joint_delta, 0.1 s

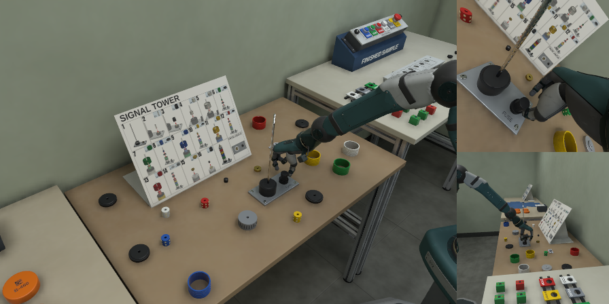R joints 56 28 110 6 0, 390 -465 43, 0 0 -100, 56 -83 -1, 20, tips 10 21 124, 15 69 125, 6 43 74. Torso joints 480. Base. Camera 769 406 827, -17 -78 -61, -98 21 1

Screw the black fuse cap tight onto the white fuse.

R488501499498502489t505504500i500500500m500500500 B500500500
